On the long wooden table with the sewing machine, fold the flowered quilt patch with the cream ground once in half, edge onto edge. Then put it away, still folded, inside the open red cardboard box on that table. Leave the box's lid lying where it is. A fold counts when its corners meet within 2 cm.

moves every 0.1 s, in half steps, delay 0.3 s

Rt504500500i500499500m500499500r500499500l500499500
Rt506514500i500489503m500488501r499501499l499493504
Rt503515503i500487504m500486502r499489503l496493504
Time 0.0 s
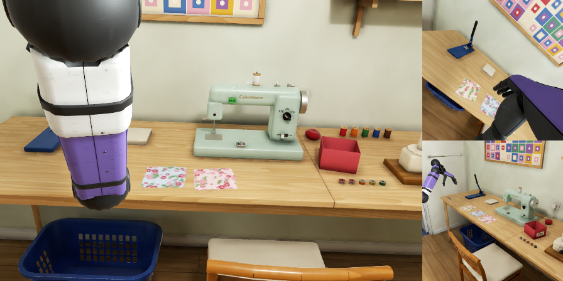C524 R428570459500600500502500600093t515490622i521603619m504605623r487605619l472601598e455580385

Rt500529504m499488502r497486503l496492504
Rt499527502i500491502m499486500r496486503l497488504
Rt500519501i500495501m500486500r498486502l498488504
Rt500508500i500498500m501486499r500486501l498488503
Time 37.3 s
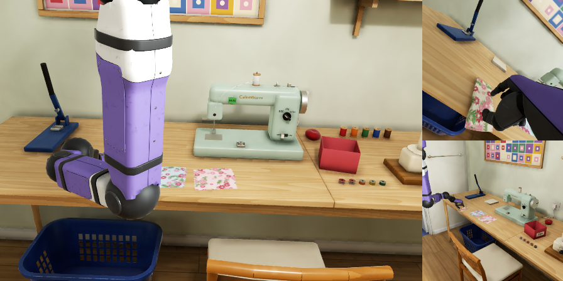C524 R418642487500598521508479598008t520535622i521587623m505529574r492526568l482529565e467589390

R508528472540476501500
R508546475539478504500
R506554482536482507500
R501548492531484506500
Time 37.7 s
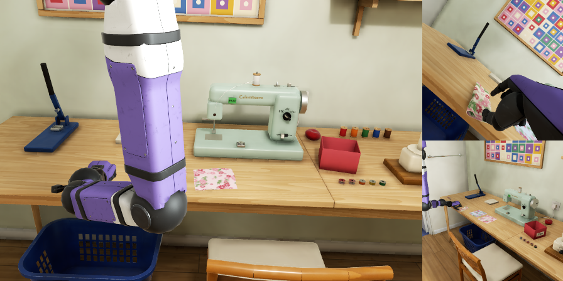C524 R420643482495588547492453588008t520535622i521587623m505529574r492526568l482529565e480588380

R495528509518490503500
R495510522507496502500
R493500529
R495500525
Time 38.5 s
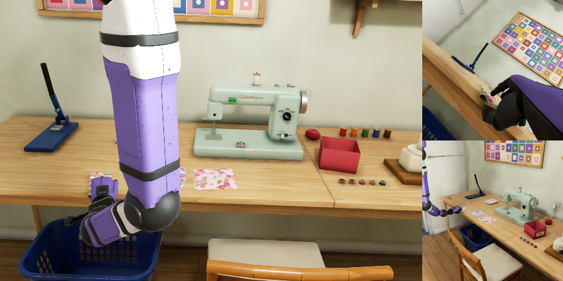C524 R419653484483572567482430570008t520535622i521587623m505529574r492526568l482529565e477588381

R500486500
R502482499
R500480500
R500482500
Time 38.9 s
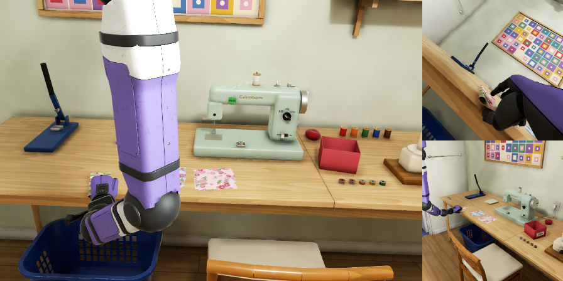C524 R419652484483572567482430570008t520534622i521587623m505529574r492526568l482529564e477588381

R500484503
R501488502
R500488503
hold
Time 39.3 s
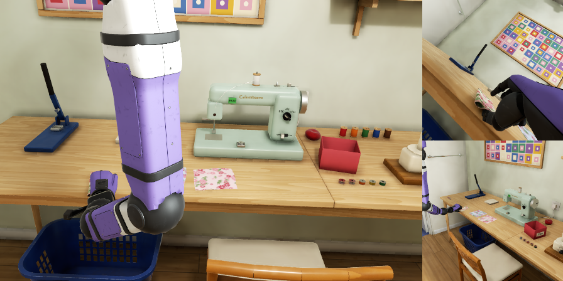C524 R419648484483572567482431570008t520534622i521587623m505529574r492526568l482529564e479588380

hold
Rt500503499
Rt500505498
Rt500506497
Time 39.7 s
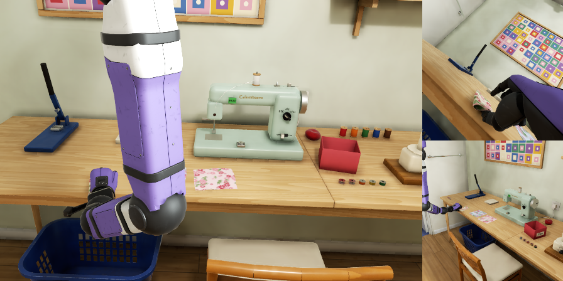C524 R420646484483572567482431570009t520534622i521587623m505529574r492526568l482529564e480588379

Rt502498499i500489500
Rt504496501i502495501
Rt503502501i502488500
Rt500512499i501490500
Rt497517497i500488499
Rt497513497i499490499
Rt498502500i499490499
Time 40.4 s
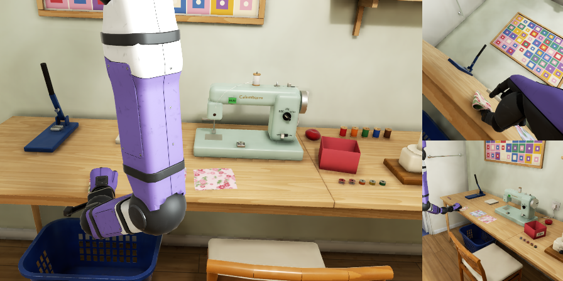C524 R419646485483572567482430570005t523534622i523579624m505529574r492526568l482529565e480588379

Rt500496501i499492499
Rt500495501i499491498
Ri499489497
Ri499490497
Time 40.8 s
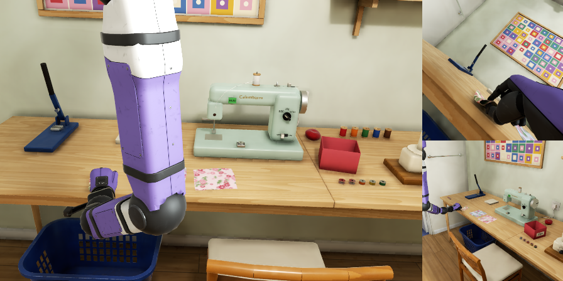C524 R419646485483572567482431570000t521549619i522566623m505529574r492526568l482529564e480588379

Ri499491497
Ri500492497
hold
hold
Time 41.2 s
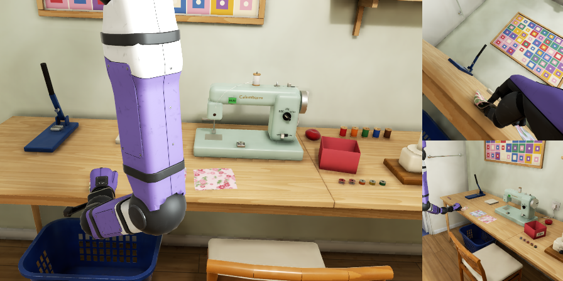C524 R419646485483572567482431570000t520542621i521557621m505529574r492526568l482529564e480588379

Ri499494498
R498498501
R495486507495500504500
R490472516491500505500
R490450526488500504500
R491436530486500501500
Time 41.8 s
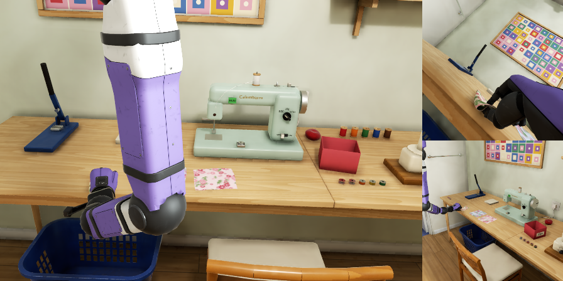C524 R419646485483572567482431570000t520539622i521554620m505529574r492526568l482529564e480588379

R499428527479500494500
R502428522477500485500
R503422526478508482500
R502420534479518484500
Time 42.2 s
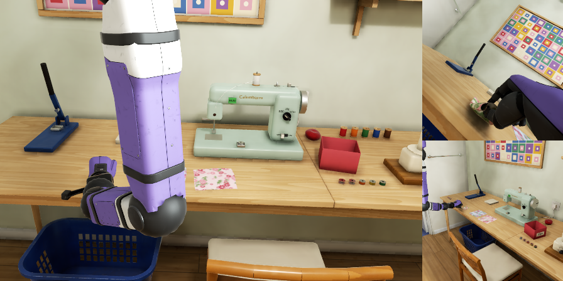C524 R417638489481577562484436575000t520539622i521554620m505529574r492526568l482529564e480588377

R493416536478526492500
R493420529476528499500
R511430520474526503500
R540442517473524502500
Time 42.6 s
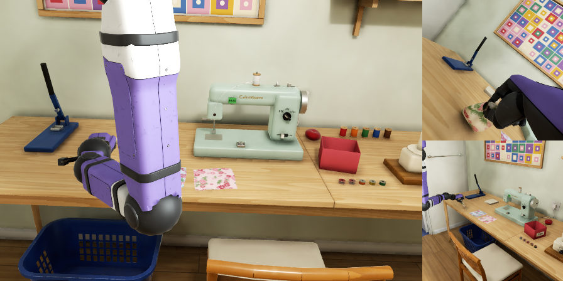C524 R418623494493586550482450585000t520539622i521554620m505529574r492526568l482529564e477588380

R578460519477524501500
R600472527483524498500
R620486526487524497500
R621488525490524498500
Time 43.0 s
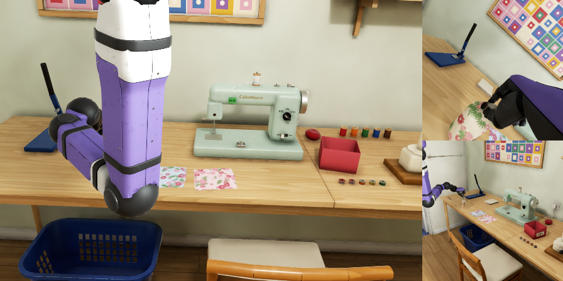C524 R421609498500594535498465594000t520539622i521553620m505529574r492526568l482529564e465588392

R626490518493524498500
R625488514495524497500
R624490507494526499500
R622488504494526499500
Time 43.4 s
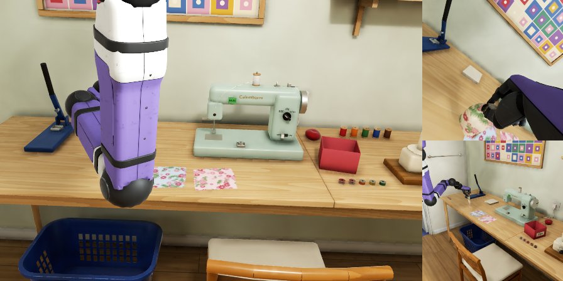C524 R443605503505597525513474596000t520539622i521553620m505529574r492526568l482529564e463588398

R622490498497524500500
R621488494497524500500
R622488488498526501500
R622482491500526503500
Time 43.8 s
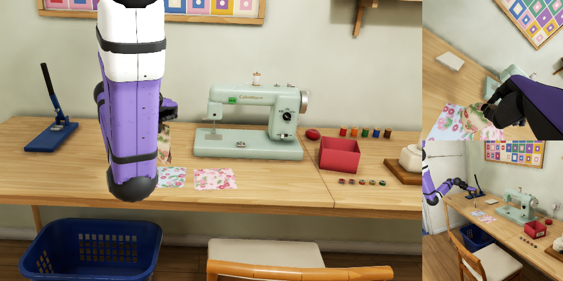C524 R468602505509598520529478593000t520539622i521553620m505529574r492526568l482529564e464587402

R624482487501526502500
R622476488503526503500
R619476488504528505500
R621476487504528505500
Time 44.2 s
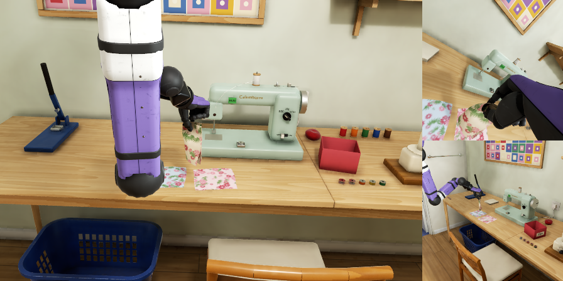C524 R493600503510598518545480587000t520539622i521553620m505529574r492526568l482529564e468587406

R621482484501528504500
R623486483499526506500
R621490481498526507500
R622494475497526505500
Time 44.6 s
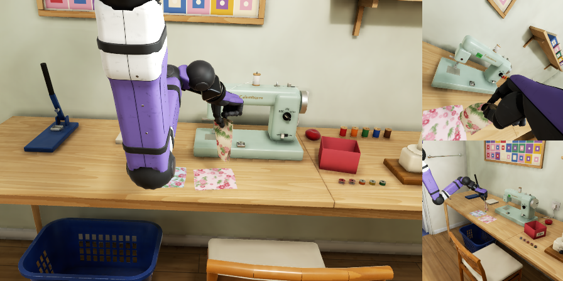C524 R517595501510598518561480577000t520539622i521553620m505529574r492526568l482529564e473585412

R621496474495526507500
R620500469494526508500
R619500465494524508500
R616504459492524506500
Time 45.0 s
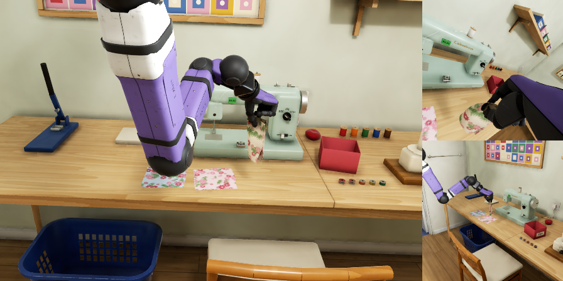C524 R539593498509598516573483566000t520539622i521553620m505529574r492526568l482529564e482582420

R617506454491524508500
R613504452490524510500
R608504448490522510500
R598504446490522510500
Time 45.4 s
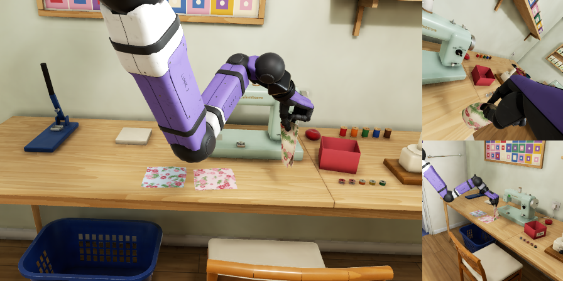C524 R566593490505599509585491551000t520539622i521553620m505529574r492526568l482529564e494576427

R582504449490518510500
R567500456494516508500
R549502465494512505500
R534502475495508504500
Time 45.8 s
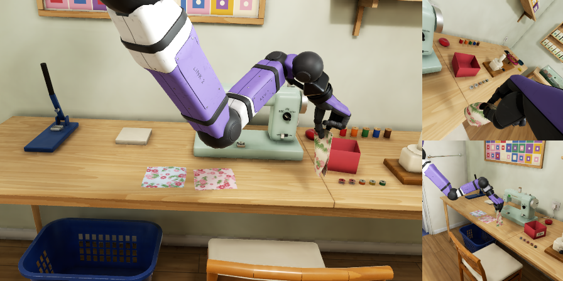C524 R587594480498600502593501537000t520539622i521553620m505529574r492526568l482529564e508569430

R518500488
hold
hold
hold
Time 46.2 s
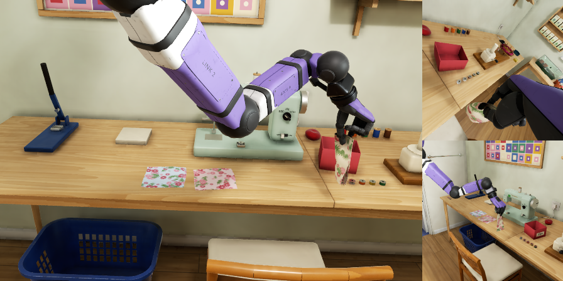C524 R597595473494600499595506529000t520539622i521553620m505529574r492526568l482529564e517563431

hold
hold
hold
hold
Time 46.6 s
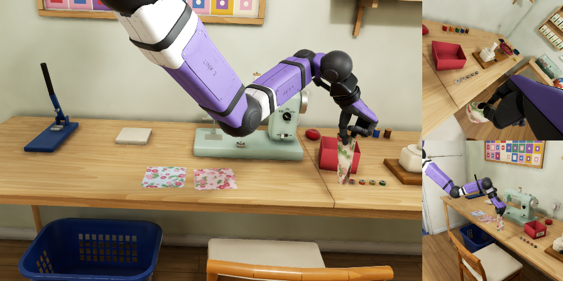C524 R599594472493600498596507528000t520539622i521553620m505529574r492526568l482529564e517563431

hold
hold
hold
hold
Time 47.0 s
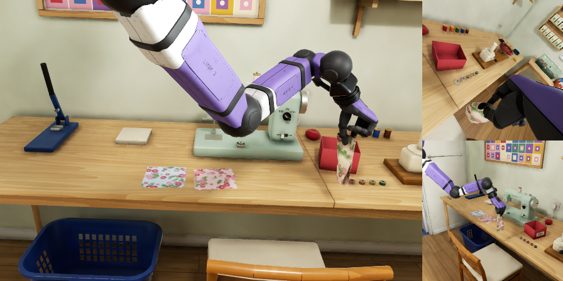C524 R599594472493600498596507528000t520539622i521553620m505529574r492526568l482529564e517563431

hold
hold
hold
hold
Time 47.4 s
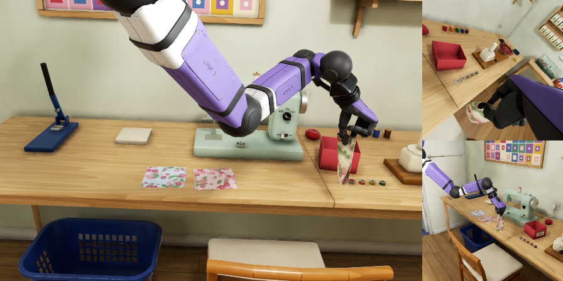C524 R599594472493600498596507529000t520539622i521553620m505529574r492526568l482529564e517563431

B503500499
B509500496
B518500492
B527500488
B537501485
B545501481
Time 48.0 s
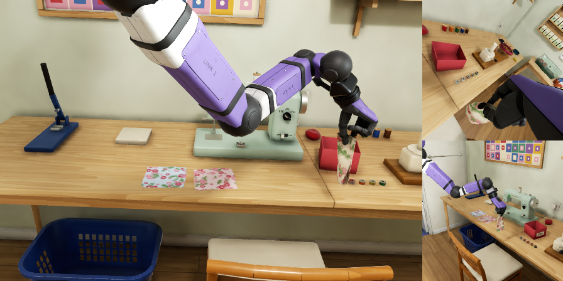C524 R599594473493600498596507528000t520539622i521553620m505529574r492526568l482529564e517563432

B552501478
B558503475
B564505473
B569505471
